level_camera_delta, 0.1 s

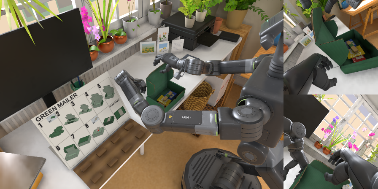R 80 622 860, -46 79 41, -58 -62 53, 35, tips 15 22 124, 21 72 126, 4 72 125, -13 72 122, -28 74 109. L -19 799 836, 14 99 -3, -46 3 -89, 34, tips 15 -23 124, 21 -72 125, 4 -72 125, -13 -72 121, -27 -74 109. Base. Camera 1609, -1 69 72, 100 2 0

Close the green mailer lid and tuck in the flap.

R495507503500500500490t501505499i500495499m499499499r500498500l501498500 L524510530503508492505t500503500i500497500m500497500r500498500l500497500
